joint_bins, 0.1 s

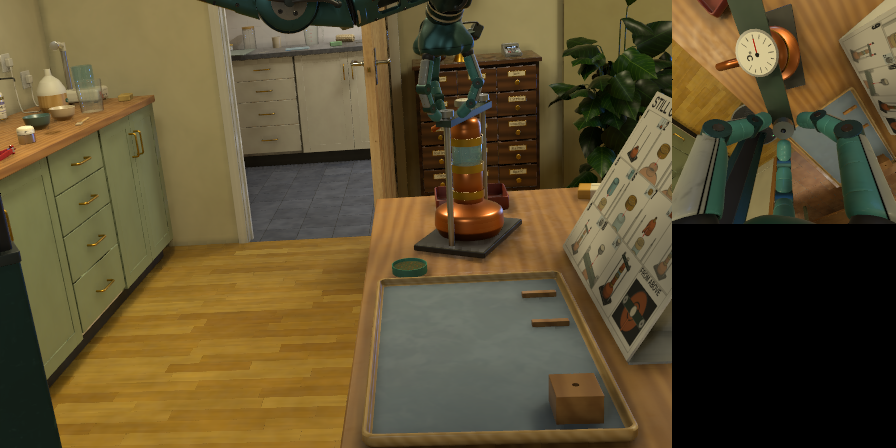R joints 22 60 44 41 -104 95, 634 -151 258, 0 0 -100, -29 -96 0, 35, tips 0 -26 152, 23 13 152, -22 13 153. Torso joints 843. Base. Camera -168 -1184 484, 46 83 -30, 86 -51 -9

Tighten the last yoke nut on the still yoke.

128 140 102 124 129 105 60 128 128 128 128 128 128 128 128 128 128 128 128 128
